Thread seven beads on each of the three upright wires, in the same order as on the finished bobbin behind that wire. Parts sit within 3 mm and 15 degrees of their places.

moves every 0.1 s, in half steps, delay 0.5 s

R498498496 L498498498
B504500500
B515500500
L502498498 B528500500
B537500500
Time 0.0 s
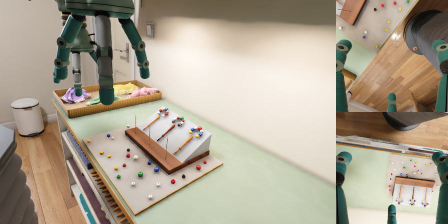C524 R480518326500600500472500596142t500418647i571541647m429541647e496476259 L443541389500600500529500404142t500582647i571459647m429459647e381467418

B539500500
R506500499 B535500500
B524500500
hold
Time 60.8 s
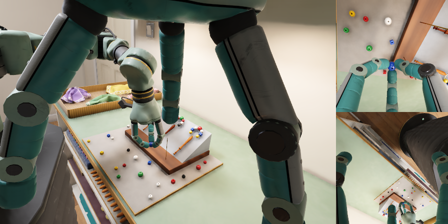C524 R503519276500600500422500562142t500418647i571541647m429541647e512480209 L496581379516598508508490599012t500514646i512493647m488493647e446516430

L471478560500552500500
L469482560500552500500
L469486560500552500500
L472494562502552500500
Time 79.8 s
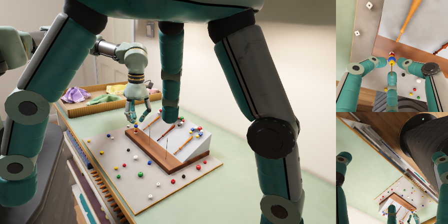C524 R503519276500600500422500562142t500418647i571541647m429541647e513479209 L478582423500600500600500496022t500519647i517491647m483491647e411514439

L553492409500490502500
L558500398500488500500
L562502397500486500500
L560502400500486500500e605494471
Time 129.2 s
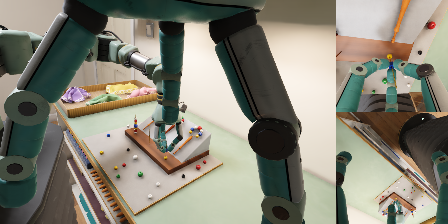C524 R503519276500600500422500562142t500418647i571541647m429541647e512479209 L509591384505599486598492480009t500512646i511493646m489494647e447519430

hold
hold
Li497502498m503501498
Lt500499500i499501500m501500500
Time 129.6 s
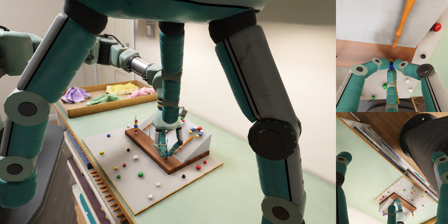C524 R503519276500600500422500562142t500418647i571541647m429541647e512479209 L509594384505599486598492480009t500512646i511493646m489493647e448522429

Lt500501500i501500500m499500500
Lt500502500i502499500m498499500
Lt500504500i503498500m497498500
Lt500505500i504497500m496497500
Lt500505500i503498500m495497500
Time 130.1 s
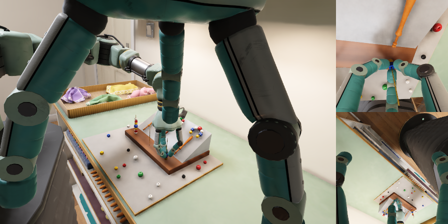C524 R503519276500600500422500562142t500418647i571541647m429541647e512479209 L509595384506599486598492480009t500512646i512493646m489493647e448522429

Lt500504500i502499500
Lm498499500
hold
hold
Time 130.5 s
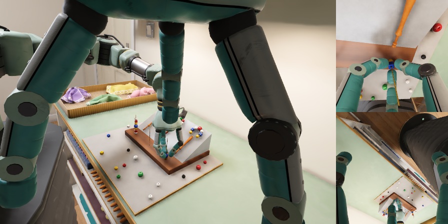C524 R503519276500600500422500562142t500418647i571541647m429541647e512479209 L509595384506599486598492480015t500514646i514492647m487492647e448522429

hold
L498492500
L498484500
L498472500
L498458500
L498438500
L498422498500502500500
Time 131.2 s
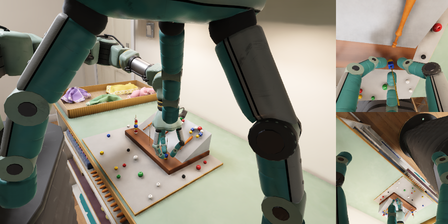C524 R503519276500600500422500562142t500418647i571541647m429541647e512479209 L509595384506599486598492480023t500519646i516490647m483490647e448522429

L500406498502504502500
L499402492506506503500i499501500m501501500
L493422465508506503500t500497499i496503498m505503498
L485450431508506503500t500499500i499500500m501501500
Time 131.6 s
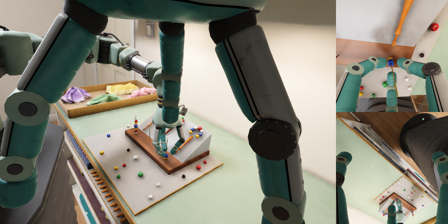C524 R503519276500600500422500562142t500418647i571541647m429541647e512479209 L509590384506599486598491480023t500519646i516490647m483490647e447519430

L480480406508506503500t500497499i496502498m504503498
L479500396508506503500t500500501i501499501m498499501
L479524400508506503500
L481548412508506503500i502499501m498499501
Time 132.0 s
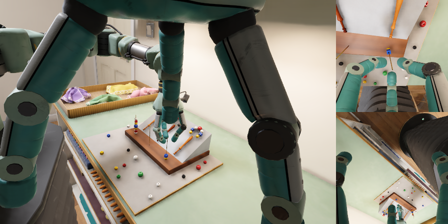C524 R503519276500600500422500562142t500418647i571541647m429541647e512479209 L509576384505599487597493478022t500519646i516491647m484490647e448511429

L482574438508506503500
L487590461508506503500
L489594479506504503500
L495588489506504501500
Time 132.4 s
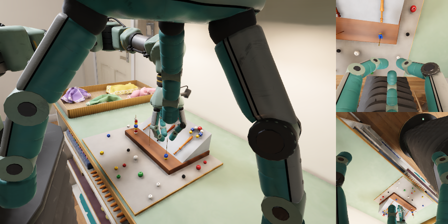C524 R503519276500600500422500562142t500418647i571541647m429541647e512479209 L507573370503600492596495474017t500517646i514492646m486492646e457509423

L497576492504504501500
L499562494
L499542496502502500500
L498526496
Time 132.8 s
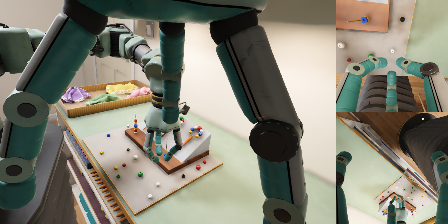C524 R503519276500600500422500562142t500418647i571541647m429541647e512479209 L505583360501600497596498471020t500518647i515491646m485491647e464514419

L498512498
L498506498
hold
hold
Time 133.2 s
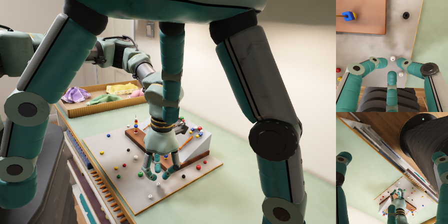C524 R503519276500600500422500562142t500418647i571541647m429541647e512479209 L504597359500600500595500469020t500518647i515491646m485491647e467523416

hold
L498500498
L498504498
L498508500
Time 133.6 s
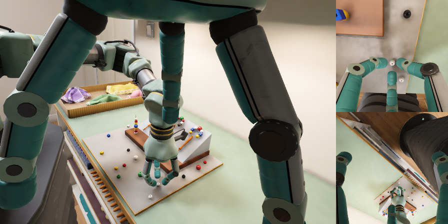C524 R503519276500600500422500562142t500418647i571541647m429541647e512479209 L504600358500600500595500468020t500518647i515491646m485491647e467524416

L500510502
L500510502
L500508500
L498506498
L498504498
